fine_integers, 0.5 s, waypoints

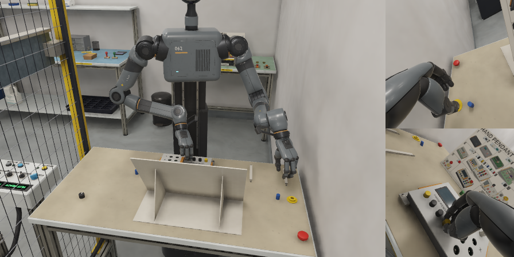R 307 -41 52, 0 0 -100, 99 17 0, 4, tips 16 35 123, 25 60 125, 6 52 123, -13 40 63. L 594 326 140, 0 0 -100, -97 -26 0, 35, tips 17 -21 123, 26 -72 125, 6 -72 125, -13 -40 66. Camera 1590 -120 863, -89 7 -45, 8 100 0
30749,-4079,5219,-20229,-24000,-33,400,1602,3539,12276,2468,6017,12487,560,5160,12276,-1319,4040,6323,59399,32635,13979,24895,-19123,21,3490,1669,-2100,12335,2584,-7233,12452,560,-7247,12463,-1313,-4042,6635

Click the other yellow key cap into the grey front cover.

30751,-4005,4462,-20226,-23993,-5,0,1988,6047,11275,2367,4301,11872,560,4460,11876,-1324,4044,5815,59428,32642,13948,24893,-19122,14,3481,1682,-2143,12339,2566,-7240,12450,560,-7180,12454,-1321,-4040,6645
